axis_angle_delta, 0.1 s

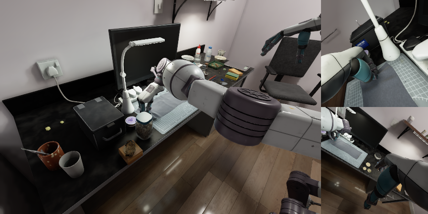R 570 -109 336, 0 0 -100, 100 0 0, 119, tips 21 -14 152, 30 130 154, 6 130 155. L 956 390 23, 0 1 -100, 3 -100 -1, 0, tips 20 -50 154, 30 -65 155, 5 -62 155. Camera 498 785 530, 53 -59 -61, -71 -70 6

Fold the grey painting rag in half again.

right position: 0.0 0.0 0.0
left position: 0.0 -0.9 1.3; rotation: -0.32 0.95 0.04 0.2; thumb: 0.4 -2.6 -1.0; index: -0.1 1.8 -0.8; middle: 0.1 0.9 -0.4
